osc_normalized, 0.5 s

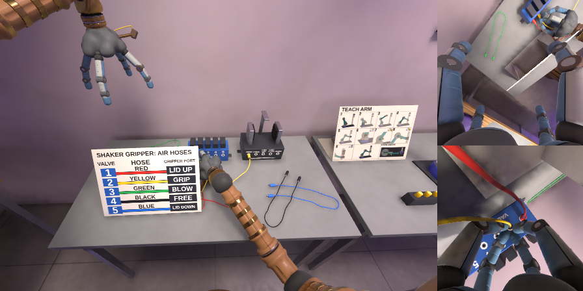R 763 63 59, 83 33 -44, 38 24 89, 9, tips 0 -17 177, 14 6 176, -3 11 174, -11 -2 174. L 765 337 476, 0 0 -100, 0 -100 0, 195, tips 0 110 179, 110 0 179, 0 -110 179, -110 0 179. Base. Camera 119 -1 781, 72 -3 -70, -4 -100 0

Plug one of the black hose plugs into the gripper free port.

[-0.023, -0.144, 0.146, -0.015, 0.001, -0.013, 0.81, 0.000, -0.037, 0.003, 0.033, -0.005, 0.004, 0.005, 0.039, 0.005, -0.042, -0.001, 0.007, 0.002, 0.000, -0.001, 0.000, 0.000, 0.000, -1.00, 0.000, 0.000, 0.000, 0.000, 0.000, 0.000, 0.000, 0.000, 0.000, 0.000, 0.000, 0.000, 0.000, 0.000, 0.000]
